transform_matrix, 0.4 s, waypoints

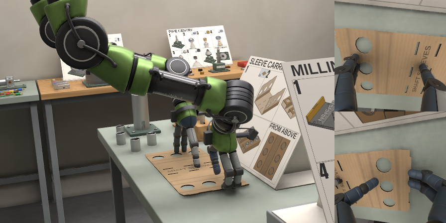R 469 -230 862, 2 15 -99, -11 -98 -16, 57, tips 0 -31 130, 12 42 132, -12 42 132. L 483 -11 866, 1 0 -100, -12 -99 -1, 126, tips 0 74 146, 12 -75 147, -12 -75 147. Base. Camera -77 -1244 1284, 37 91 -21, 92 -39 -6
right matrix: 0.993 -0.115 0.023 0.469 -0.117 -0.981 0.154 -0.230 0.005 -0.156 -0.988 0.862; gripper: 0.057; thumb: 0.000 -0.031 0.130; index: 0.012 0.042 0.132; middle: -0.012 0.042 0.132
left matrix: 0.992 -0.122 0.012 0.483 -0.122 -0.993 0.005 -0.011 0.011 -0.006 -1.000 0.866; gripper: 0.126; thumb: 0.000 0.074 0.146; index: 0.012 -0.075 0.147; middle: -0.012 -0.075 0.147
base: 0.000 0.000 0.000

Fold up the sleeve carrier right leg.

right matrix: 0.993 -0.115 0.022 0.471 -0.117 -0.978 0.175 -0.228 0.001 -0.177 -0.984 0.857; gripper: 0.052; thumb: 0.000 -0.032 0.130; index: 0.012 0.036 0.134; middle: -0.012 0.037 0.134
left matrix: 0.994 -0.113 0.008 0.481 -0.113 -0.992 0.055 -0.009 0.002 -0.055 -0.998 0.849; gripper: 0.117; thumb: 0.000 0.070 0.147; index: 0.012 -0.069 0.148; middle: -0.012 -0.067 0.150
